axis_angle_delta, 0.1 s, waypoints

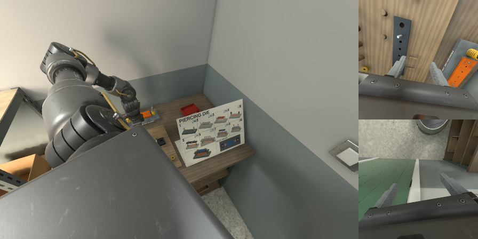R 512 -342 439, 0 0 -100, 0 100 0, 110. L 237 629 121, 0 0 -100, 23 97 0, 62. Base. Head 52 48. Camera 99 62 803, 42 53 -74, 78 -62 0

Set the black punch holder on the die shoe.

right position: 0.0 0.0 0.1
left position: -0.3 -6.8 -1.0; rotation: -0.41 0.00 -0.91 1.6; gripper: 6.6
base: 0.0 0.0 0.0
head: -0.2 0.0
